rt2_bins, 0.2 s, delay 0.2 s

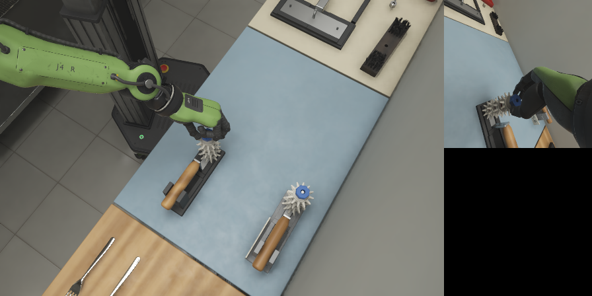R 323 -418 151, 11 -21 -97, 96 28 5, 25, tips 15 26 124, 24 66 125, 6 65 125, -10 40 66. Base. Camera 438 -731 916, -9 35 -93, 98 22 -1

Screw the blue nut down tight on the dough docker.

0 127 128 128 144 126 57 236 128 129 128 128 127 128 128 126 128 128 128 126 128 128 128
